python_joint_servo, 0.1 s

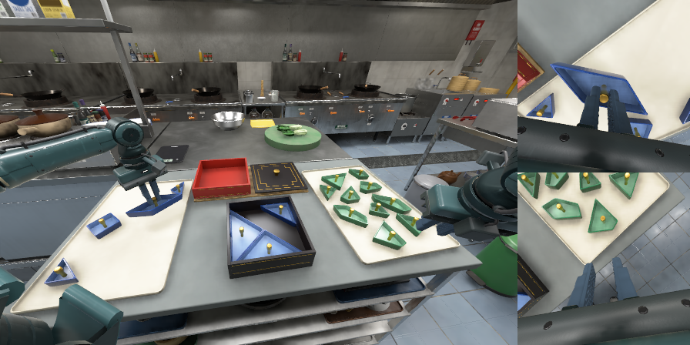R joints 108 55 -99 119 -100 79 -115, 477 -212 1018, 42 0 -91, 0 -100 0, 25. L joints 102 86 -100 102 91 -92 -94, 386 476 954, 1 -1 -100, -95 33 -1, 12. Torso joints 370. Base. Head 21 33. Camera 112 32 1318, 78 30 -55, 36 -93 0
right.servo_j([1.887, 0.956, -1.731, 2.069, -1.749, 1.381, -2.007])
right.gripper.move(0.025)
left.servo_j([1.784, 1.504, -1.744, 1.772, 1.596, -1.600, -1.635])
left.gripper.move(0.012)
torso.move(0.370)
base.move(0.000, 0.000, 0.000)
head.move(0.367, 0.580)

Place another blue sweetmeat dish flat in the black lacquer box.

right.servo_j([1.889, 0.955, -1.733, 2.068, -1.748, 1.379, -2.007])
left.servo_j([1.889, 1.350, -1.885, 1.796, 1.646, -1.538, -1.637])
left.gripper.move(0.000)
